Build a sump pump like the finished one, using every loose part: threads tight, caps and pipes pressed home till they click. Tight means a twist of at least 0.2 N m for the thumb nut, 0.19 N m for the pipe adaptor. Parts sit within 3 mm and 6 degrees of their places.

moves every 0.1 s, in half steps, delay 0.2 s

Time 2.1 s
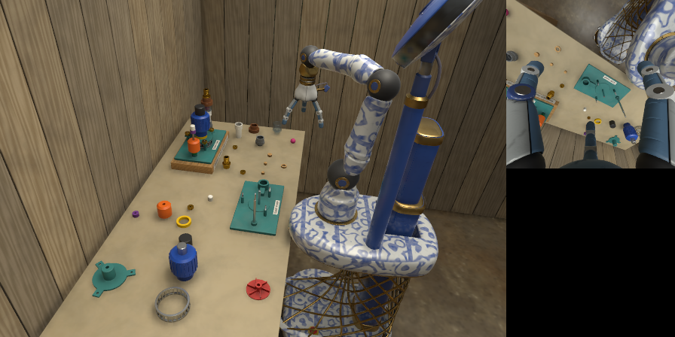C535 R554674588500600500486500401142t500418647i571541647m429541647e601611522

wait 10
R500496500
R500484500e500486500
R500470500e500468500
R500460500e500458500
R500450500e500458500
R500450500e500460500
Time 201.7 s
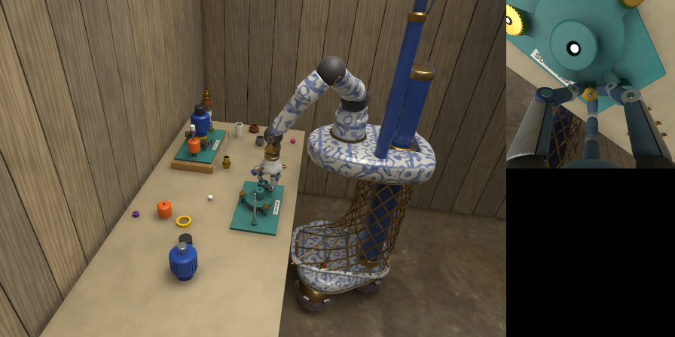C535 R523744565499600501485499599018t500483645i512510646m487511646e567613557

hold
hold
Rt501525485i470487478m524469474
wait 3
Rt500514493i484493491m515483489
Rt500499500i500499500m502503500
Rt500496501i501497500m496518507
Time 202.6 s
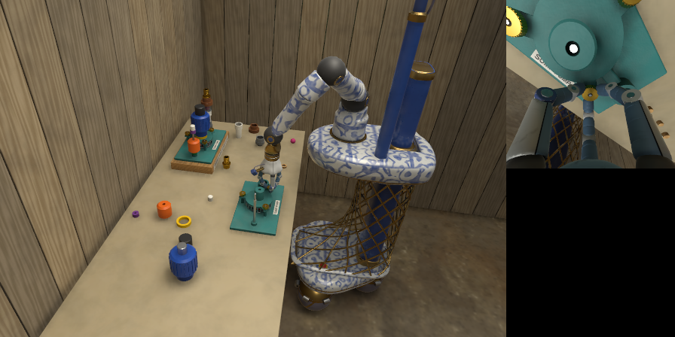C535 R523744565499600501486499599018t500483645i512510646m483503646e568613557

Rt500495501i502497499m492519508
Rt500496501i501498499m492518508
Rt500496501i501499499m491518508
Ri501499499m488522508
Ri501499499m485526509
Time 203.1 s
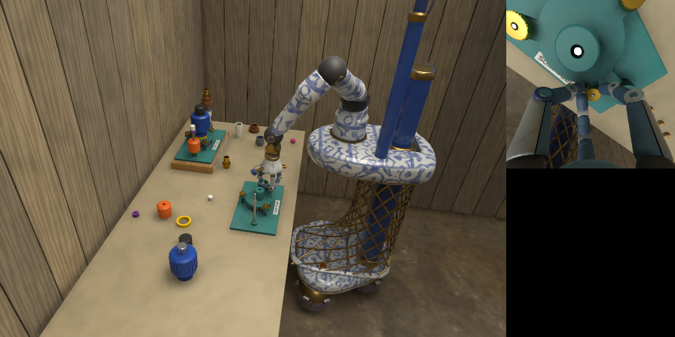C535 R523743564499600500487500599020t500481645i516513647m490491639e568613557

Rm484529510
Rm489524506
R500500500t500499500i502500500m500506500
Rt500498500i503500500m504495498
Ri503500501m505492498
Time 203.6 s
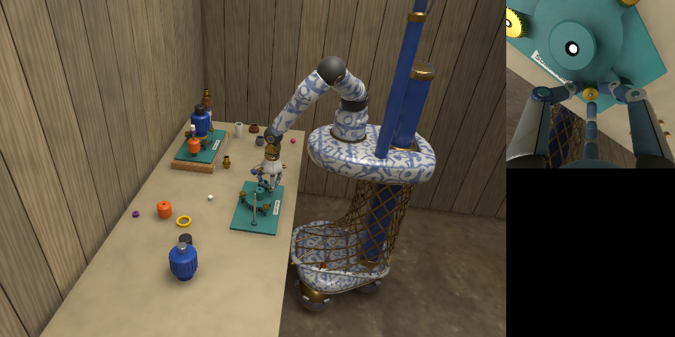C535 R523744565500600501487499599034t500478646i517512646m474519648e568613557

Rm503494499
Rt500499501i502500501
R500484500t500499501
R502458499m500499500
R491442494500484500500
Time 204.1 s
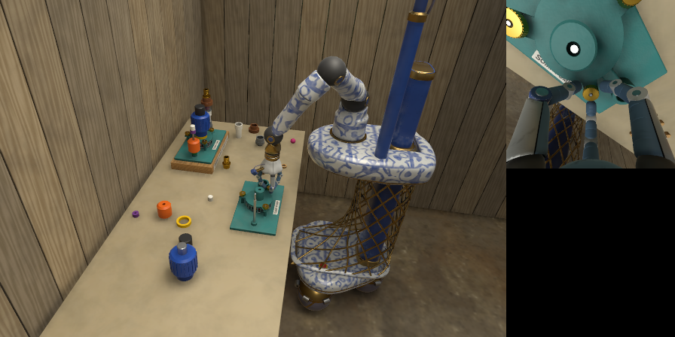C535 R523744565499600501487499599033t500476646i521512646m479513647e568613557

R471438487500458500500
R453450485499436498500
R440470483499420498500
R436486481500410500500
R437494478500408500500
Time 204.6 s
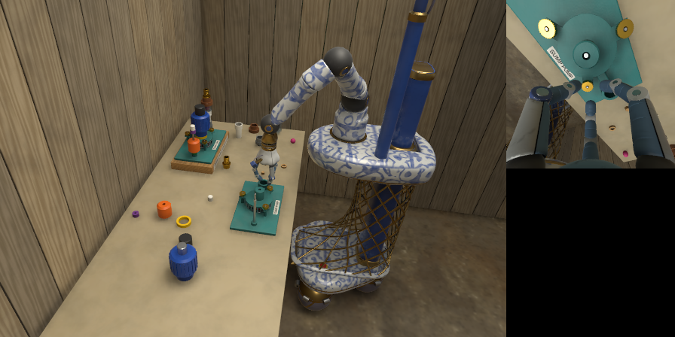C535 R518730563499600500459500591033t500475647i521512647m479513647e572606561

R439496477500410500500e461522510
R439498477498412501500
R451510481498426501500
R467528488498446501500
R479538492498468501500
